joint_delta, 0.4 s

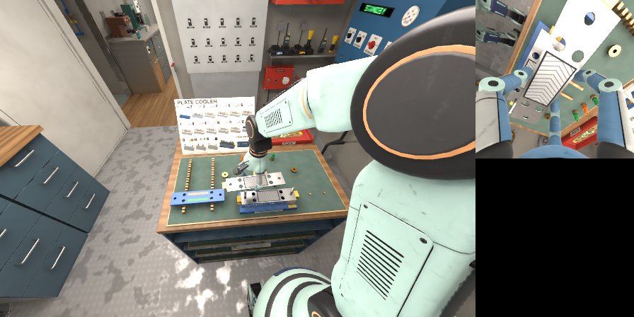R joints -15 14 117 -1 45 11, 399 110 153, -1 1 -100, 100 8 -1, 70, tips 0 -47 147, 34 22 147, -35 21 147. Torso joints 321. Base. Head -5 49. Camera 46 204 680, 66 -5 -75, -8 -100 0

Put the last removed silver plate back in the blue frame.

R570467570504461462485t500515498i495490499m505491498
